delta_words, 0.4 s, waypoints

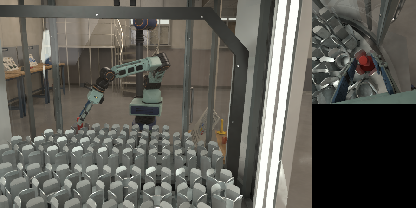R -395 425 1388, -51 85 -15, -28 0 96, 50. Base. Camera 779, 0 23 97, 100 -2 0

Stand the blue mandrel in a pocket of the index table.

R right 2 up 6 tipaway 0 open 4 B500500500
